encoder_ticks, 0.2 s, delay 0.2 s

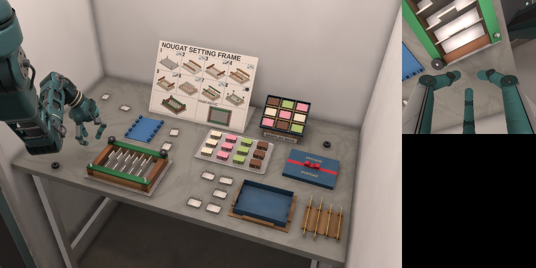R joints -92 22 77 -40 -94 -98, 134 429 97, 1 0 -100, -100 -10 -1, 38, tips 0 -27 152, 24 14 152, -24 14 153. Torso joints 845. Base. Camera 381 -724 1012, 10 77 -63, 99 -14 0
996,2294,2920,1588,977,935,38,0,-27,152,24,14,152,-24,14,153,845,0,0,2048

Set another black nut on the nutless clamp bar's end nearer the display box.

858,2222,3024,1603,1002,856,38,0,-27,152,24,13,152,-24,14,152,845,0,0,2048
